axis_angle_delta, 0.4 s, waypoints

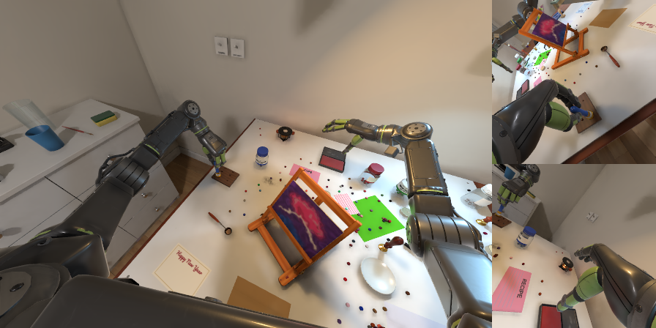R 659 -250 167, 28 41 -87, 48 73 50, 96, tips 15 -12 123, 21 106 124, 4 106 125, -13 107 122, -28 104 102. L 526 215 89, 1 0 -100, 42 91 1, 6, tips 16 -36 124, 24 -57 125, 6 -56 125, -10 -43 56, -22 -42 51. Base. Head 10 48. Camera 100 13 592, 66 12 -74, 17 -98 0

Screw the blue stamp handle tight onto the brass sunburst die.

right position: 0.0 0.0 0.0; thumb: 0.0 0.0 0.0; middle: 0.0 0.0 0.0; ring: 0.0 0.0 0.0
left position: -0.1 0.1 -0.4; rotation: 0.04 0.06 -1.00 12.0; gripper: 0.0; thumb: 0.1 -2.0 -0.8; index: -0.2 1.0 -0.4; middle: 0.0 1.0 -0.5; ring: 0.0 0.0 0.0; little: 0.0 0.0 0.0
base: -0.1 0.0 0.0
head: -0.1 0.0
